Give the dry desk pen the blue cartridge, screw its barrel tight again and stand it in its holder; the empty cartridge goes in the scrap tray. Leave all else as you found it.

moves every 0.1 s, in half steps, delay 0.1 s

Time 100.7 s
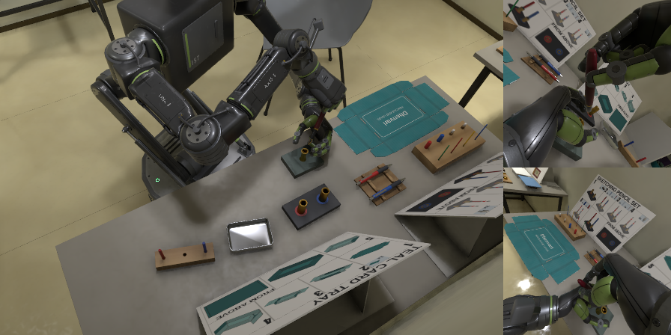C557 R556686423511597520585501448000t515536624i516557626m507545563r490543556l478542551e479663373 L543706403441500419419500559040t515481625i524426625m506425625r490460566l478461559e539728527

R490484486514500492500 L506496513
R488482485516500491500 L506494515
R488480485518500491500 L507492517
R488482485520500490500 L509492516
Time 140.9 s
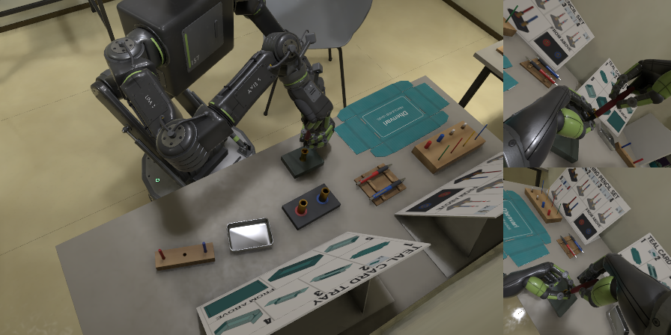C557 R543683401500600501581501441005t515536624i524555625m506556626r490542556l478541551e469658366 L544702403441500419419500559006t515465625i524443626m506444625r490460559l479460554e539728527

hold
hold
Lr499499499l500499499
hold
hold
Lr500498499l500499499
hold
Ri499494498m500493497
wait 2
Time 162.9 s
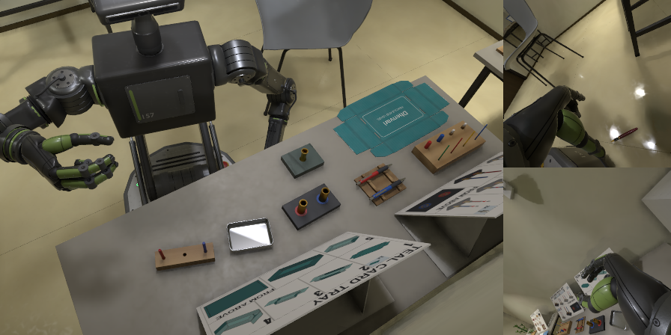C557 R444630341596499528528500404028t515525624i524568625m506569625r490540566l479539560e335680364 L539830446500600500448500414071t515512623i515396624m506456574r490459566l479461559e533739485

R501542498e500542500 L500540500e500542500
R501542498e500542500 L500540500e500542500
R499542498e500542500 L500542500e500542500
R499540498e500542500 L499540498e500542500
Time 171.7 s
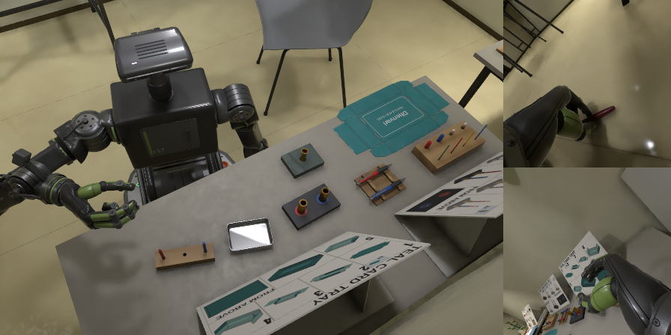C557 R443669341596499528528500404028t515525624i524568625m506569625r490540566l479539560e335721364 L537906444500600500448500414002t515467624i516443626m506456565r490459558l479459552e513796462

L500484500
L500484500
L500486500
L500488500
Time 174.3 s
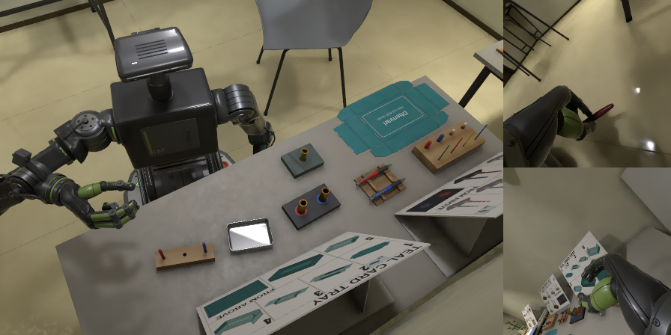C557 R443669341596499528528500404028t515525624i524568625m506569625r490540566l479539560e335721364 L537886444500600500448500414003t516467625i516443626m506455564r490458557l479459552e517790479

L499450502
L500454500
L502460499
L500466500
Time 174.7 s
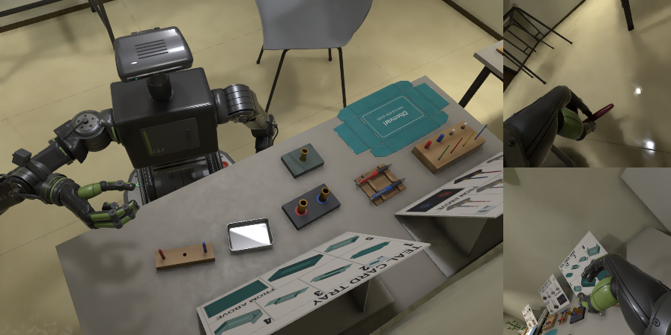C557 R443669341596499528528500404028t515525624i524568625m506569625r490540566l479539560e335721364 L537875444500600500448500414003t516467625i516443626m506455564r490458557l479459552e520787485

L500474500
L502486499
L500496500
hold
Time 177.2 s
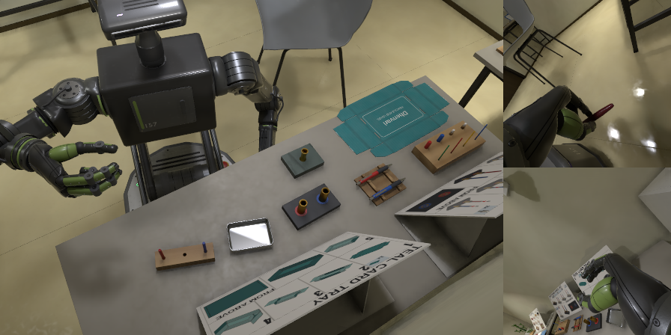C557 R443634341596499528528500404028t515525624i524568625m506569625r490540566l479539560e336687363 L537835444500600500448500414003t516467625i516443626m506455564r490458557l479459552e522752488

R501458498e500460500 L500458500e500460500
R501460498e500460500 L500462500e500460500
R501460498e500460500 L500460500e500460500
R499460498e500460500 L502460499e500460500
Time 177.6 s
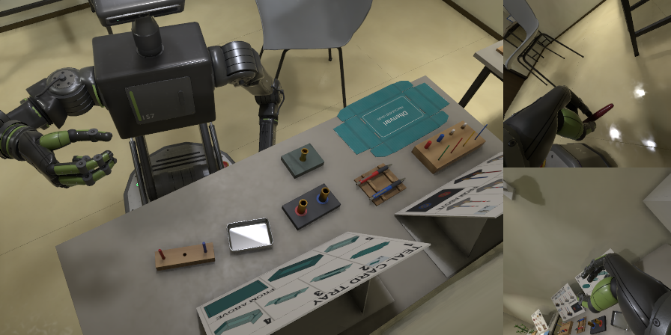C557 R444626341596499528528500404028t515525624i524568625m506569625r490540566l479539560e336678363 L537827444500600500448500414003t516467625i516443626m506455564r490458557l479459552e522743488

R500458500e500460500 L502458499e500460500
R502462499e498460501 L500460500t501491497i501507497e499460498
R501458498e500458500 L500458500e500458500
R501458498e500458500 L500458500e500460500
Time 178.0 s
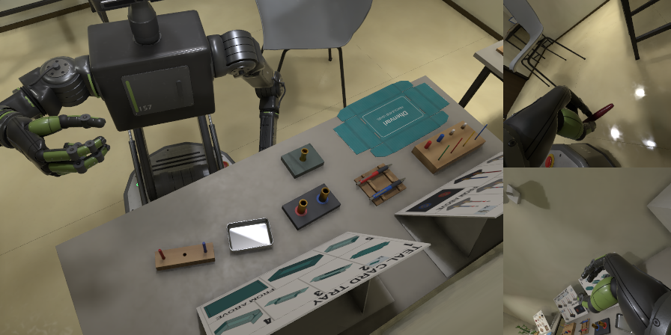C557 R444617341596499528528500404028t515525624i524568625m506569625r490540566l479539560e336670363 L537817444500600500448500414003t516467624i516443626m506455564r490458557l479459552e522734488

R502460499e500460500 L500460500e500462500
R502462499e500464500 L500462500e499462498
R499460498e500462500 L499460498e499460498
R499460498e498460501 L499458498e499460498
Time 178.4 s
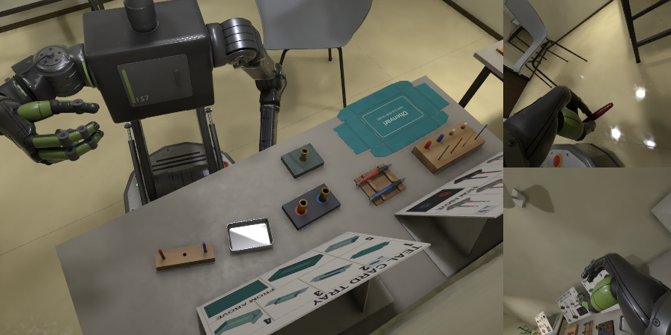C557 R444608341596499528528500404028t515525624i524568625m506569625r490540566l479539560e336661363 L537809444500600500448500414002t516466624i516442626m506455564r490458557l479459552e522725488

R501458498e500458500 L502458499e500460500
R502460499e500460500 L502460499e500460500
R502464499e499462502 L500464500e499460498
R499468498e495464505 L500468500e498462494
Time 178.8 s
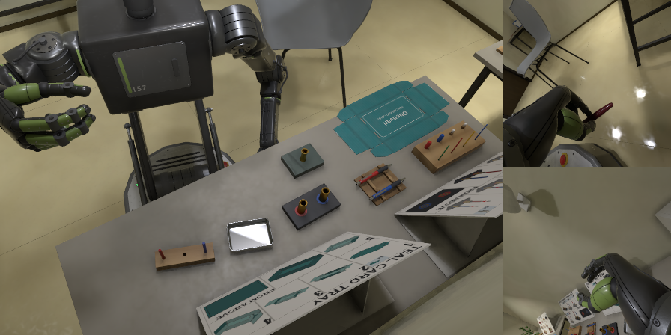C557 R444599341596499528528500404028t515525624i524568625m506569625r490540566l479539560e336652363 L537800444500600500448500414002t516466624i516442626m506455564r490458557l479459552e522716488

R499476498e495472505 L500476500e499470496
R502484499 L499484498
L500492500
hold
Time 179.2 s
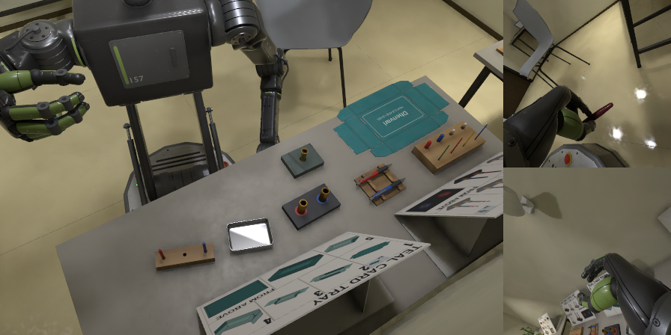C557 R444594341596499528528500404028t515525624i524568625m506569625r490540566l479539560e335646363 L537795444500600500448500414002t516466624i516442626m506455564r490458557l479459552e522710487

hold
hold
R499498498
B499502505
B496505516
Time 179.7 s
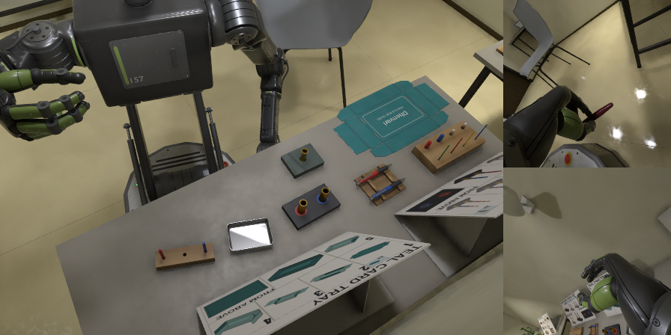C557 R444594341596499528528500404028t515525624i524568625m506569625r490540566l479539560e336646363 L537794444500600500448500414002t516466624i516442626m506455564r490458557l479459552e522710488

B492510529
B488514540
B485517550
B483520560
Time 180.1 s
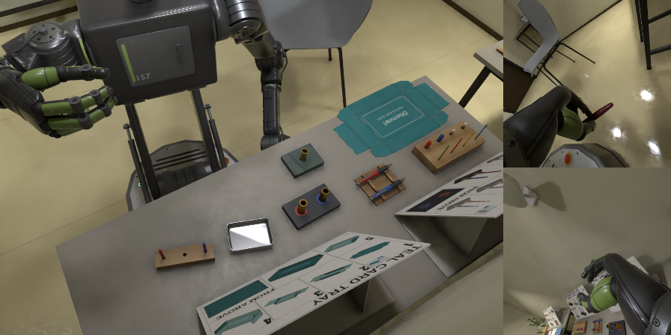C557 R455594345594499535535500406028t515525624i524568625m506569625r490540566l479539560e346646359 L540794456500600500455500411002t516466624i516442626m506455564r490458557l479459552e521710498

L500498500 B481523567
B480524572
B479524574
B478525574
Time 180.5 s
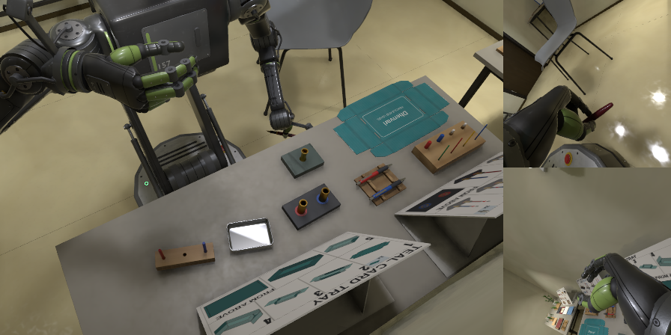C557 R481594361585499553553500415028t515525624i524568625m506569625r490540566l479539560e371646353 L543794487500600500474500403002t516466624i516442626m506455564r490458557l479459552e515710524

B479524572
B480523568
B483520561
B485518553
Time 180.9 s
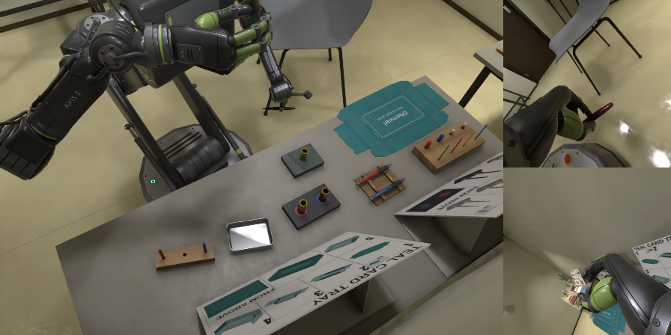C557 R506593385571500571571500429028t515525624i524568625m506569625r490540566l479539560e401646353 L538794521500600500496500400002t516466624i516442626m506455564r490458557l479459552e503710551

B488514542
B492510531
B495506518
hold
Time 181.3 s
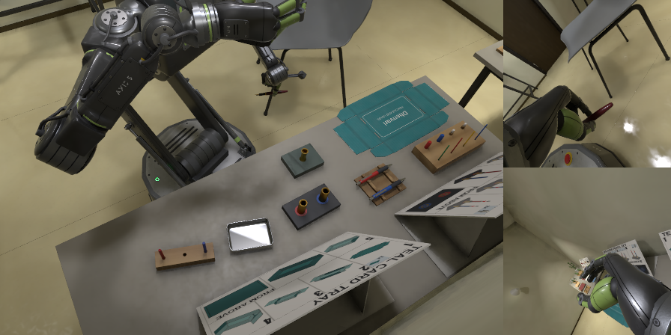C557 R518593402560500580580499440028t515525624i524568625m506569625r490540566l479539560e418646355 L532794541500600499510499400002t516466624i516442626m506455564r490458557l479459552e493710566

hold
hold
hold
hold
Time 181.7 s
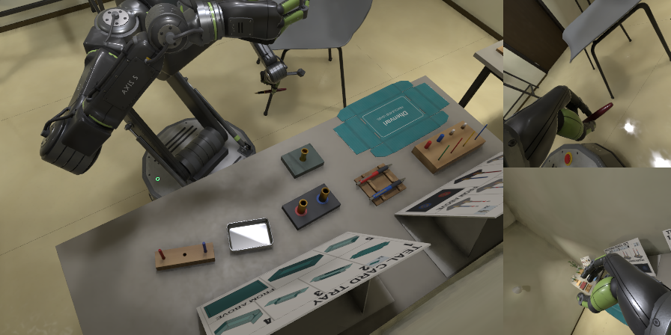C557 R519594403560499580580500440028t515525624i524568625m506569625r490540566l479539560e420646356 L531794542500600500511500401002t516466624i516442626m506455564r490458557l479459552e492710567

L499500502499502502500
L499500502495502505500
L497500503494504508500
L495500503491506511500
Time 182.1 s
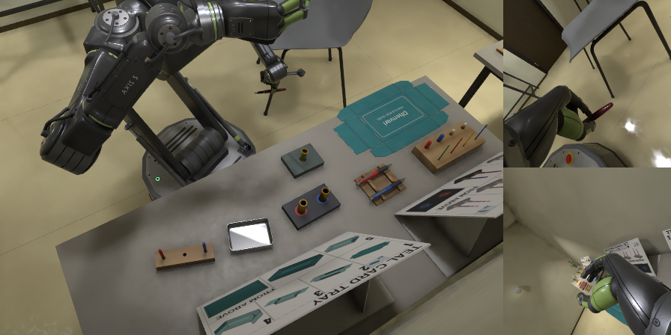C557 R519593403560499580580500440028t515525624i524568625m506569625r490540566l479539560e420646356 L531794542498600498510498400002t516466624i516442626m506455564r490458557l479459552e492710568

L495498503490508515500
L495496503486508516500
L493494504482510517500
L490492503480514520500
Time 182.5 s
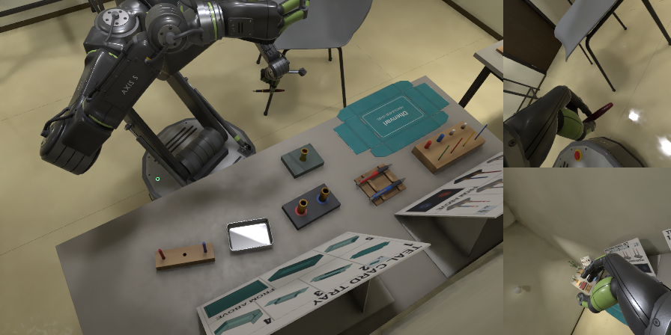C557 R519593403560499580580500440028t515525624i524568625m506569625r490540566l479539560e420646356 L529794542488599490505491401002t516466624i516442626m506455564r490458557l479459552e493707571

L494488500478514518500
L496486499478514516500
L497484497477516515500
L497482495477516515500e516472527
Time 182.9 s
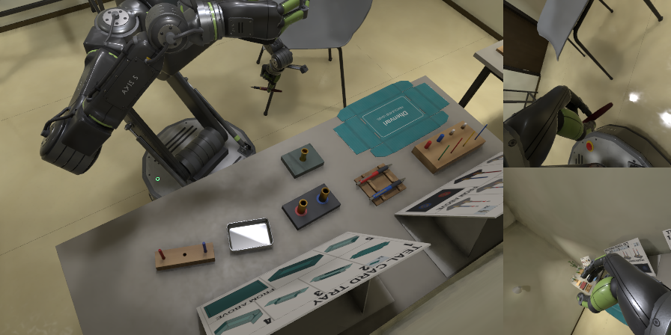C557 R519593403560499580580500440028t515525624i524568625m506569625r490540566l479539560e420646356 L527792542473593477497475403002t516466624i516442626m506455564r490458557l479459552e495702577

L500480494475516513500
L502478491474516511500
L504476491475518509500
L506476490475518509500
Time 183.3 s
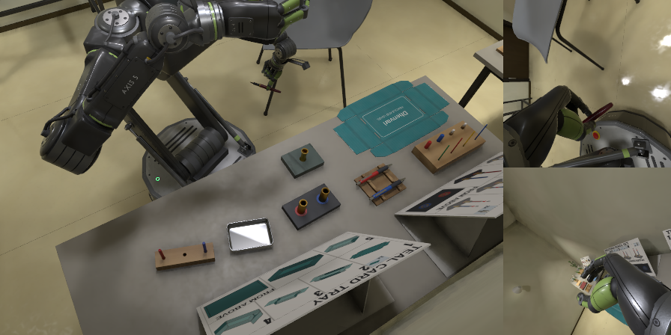C557 R519593403560499580580500440028t515525624i524568625m506569625r490540566l479539560e420646356 L526788540460584464488457411002t516466624i516442626m506455564r490458557l479459552e497696583

L507474488475518507500
L508472485474518505500
L508470483474518503500
L509470481473516501500
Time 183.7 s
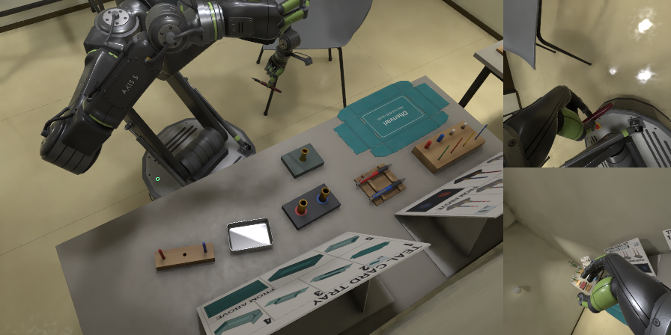C557 R519593403560499580580500440028t515525624i524568625m506569625r490540566l479539560e420646356 L527782537450574455479440423002t516466624i516442626m506455564r490458557l479459552e500691587

L507468481473518501500
L508466483475518500500
L509464481475518499500
L509462479474518497500
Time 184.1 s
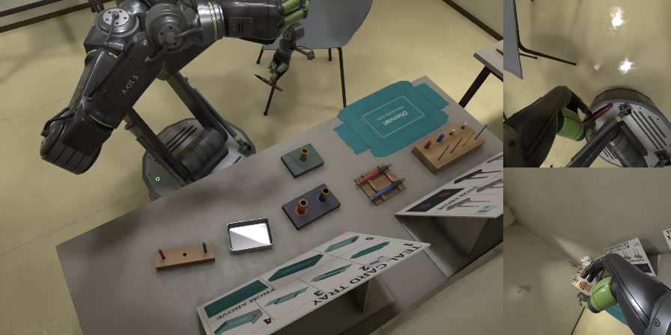C557 R519593403560499580580500440028t515525624i524568625m506569625r490540566l479539560e420646356 L528774533443564449470426440002t516466624i516442626m506455564r490458557l479459552e501686590

L511460478474518495500
L513460478474518495500
L514460475474518495500
L514460474475518492500t500492498
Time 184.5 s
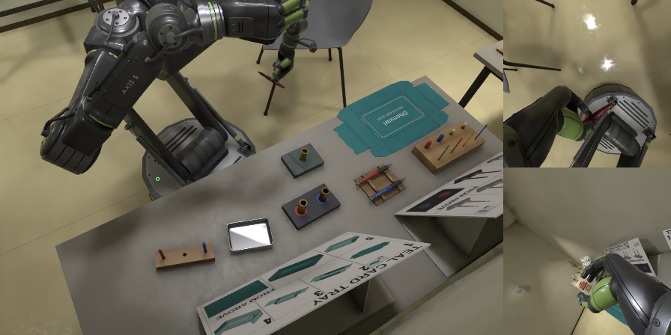C557 R519593403560499580580500440028t515525624i524568625m506569625r490540566l479539560e420646356 L531766528438556445460417461002t516466624i516442626m506455564r490458557l479459552e502681592

L514458474475518492500
L512456474475516492500
L512456474475516490500
L511456472476516488500
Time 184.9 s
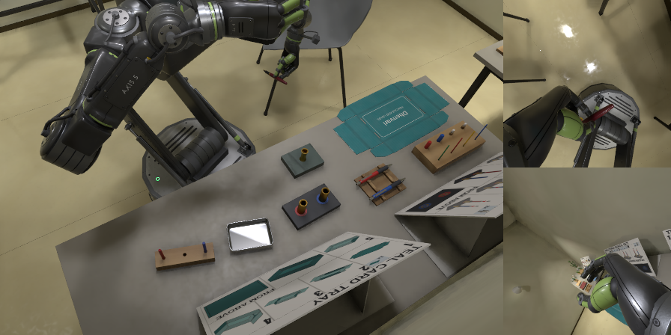C557 R519593403560499580580500440028t515525624i524568625m506569625r490540566l479539560e420646356 L533756522433549444451414483002t515466624i516442626m506455564r490458557l479459552e502679593

L513456472476516488500
L513456470476516488500
L514454469475516486500
L513452470475516486500
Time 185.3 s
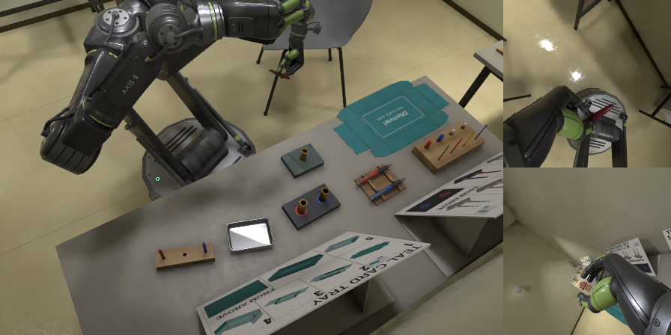C557 R519593403560499580580500440028t515525624i524568625m506569625r490540566l479539560e420646356 L536746516431545444442419505002t515466624i516442626m506455564r490458557l479459552e501679594

L512452468475514486500
L511452466475514486500
L511450466477514483500
L512450468477512483500
